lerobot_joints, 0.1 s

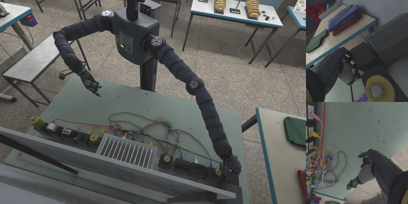R joints 82 25 -82 101 -80 67 -32, 448 91 151, -24 91 -34, 9 -33 -94, 71, tips 15 -12 123, 15 104 124, 6 43 74, -10 41 66, -22 40 59. L joints 73 79 -110 26 -94 47 -101, 297 922 29, 16 10 -98, 40 -92 -2, 4, tips 13 -33 106, 18 -59 108, 7 -45 63, -10 -43 55, -22 -42 50. Torso joints 649. Base. Camera 685 676 862, -46 -34 -82, -65 76 5
{"right_j1.pos": 81.5, "right_j2.pos": 24.9, "right_j3.pos": -82.1, "right_j4.pos": 100.9, "right_j5.pos": -79.8, "right_j6.pos": 67.2, "right_j7.pos": -32.2, "right_grip.pos": 73, "right_thumb_x.pos": 15.3, "right_thumb_y.pos": -11.7, "right_thumb_z.pos": 123.2, "right_index_x.pos": 15.5, "right_index_y.pos": 104.4, "right_index_z.pos": 124.2, "right_middle_x.pos": 6.0, "right_middle_y.pos": 43.3, "right_middle_z.pos": 74.3, "right_ring_x.pos": -10.1, "right_ring_y.pos": 40.5, "right_ring_z.pos": 65.8, "right_little_x.pos": -21.7, "right_little_y.pos": 39.6, "right_little_z.pos": 59.4, "left_j1.pos": 73.2, "left_j2.pos": 78.6, "left_j3.pos": -110.0, "left_j4.pos": 26.1, "left_j5.pos": -94.1, "left_j6.pos": 46.8, "left_j7.pos": -100.8, "left_grip.pos": 4, "left_thumb_x.pos": 13.0, "left_thumb_y.pos": -33.2, "left_thumb_z.pos": 106.3, "left_index_x.pos": 18.1, "left_index_y.pos": -59.2, "left_index_z.pos": 108.4, "left_middle_x.pos": 6.7, "left_middle_y.pos": -45.2, "left_middle_z.pos": 62.7, "left_ring_x.pos": -9.8, "left_ring_y.pos": -43.5, "left_ring_z.pos": 55.2, "left_little_x.pos": -21.9, "left_little_y.pos": -42.4, "left_little_z.pos": 50.2, "t1.pos": 648.9, "forward.pos": 0.0, "left.pos": 0.0, "turn_left.pos": 0.0}

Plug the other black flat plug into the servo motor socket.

{"right_j1.pos": 81.5, "right_j2.pos": 24.4, "right_j3.pos": -82.2, "right_j4.pos": 100.1, "right_j5.pos": -79.7, "right_j6.pos": 67.3, "right_j7.pos": -32.4, "right_grip.pos": 74, "right_thumb_x.pos": 15.4, "right_thumb_y.pos": -11.8, "right_thumb_z.pos": 123.2, "right_index_x.pos": 15.6, "right_index_y.pos": 105.7, "right_index_z.pos": 124.3, "right_middle_x.pos": 5.9, "right_middle_y.pos": 43.5, "right_middle_z.pos": 73.9, "right_ring_x.pos": -10.0, "right_ring_y.pos": 40.5, "right_ring_z.pos": 65.9, "right_little_x.pos": -21.6, "right_little_y.pos": 39.6, "right_little_z.pos": 59.5, "left_j1.pos": 71.0, "left_j2.pos": 75.7, "left_j3.pos": -109.2, "left_j4.pos": 21.2, "left_j5.pos": -90.1, "left_j6.pos": 46.3, "left_j7.pos": -104.4, "left_grip.pos": 0, "left_thumb_x.pos": 20.4, "left_thumb_y.pos": -53.6, "left_thumb_z.pos": 93.7, "left_index_x.pos": 22.7, "left_index_y.pos": -39.4, "left_index_z.pos": 94.6, "left_middle_x.pos": 6.7, "left_middle_y.pos": -45.1, "left_middle_z.pos": 62.8, "left_ring_x.pos": -9.9, "left_ring_y.pos": -43.6, "left_ring_z.pos": 55.1, "left_little_x.pos": -22.3, "left_little_y.pos": -42.5, "left_little_z.pos": 50.0, "t1.pos": 648.9, "forward.pos": 0.1, "left.pos": 0.0, "turn_left.pos": 0.0}
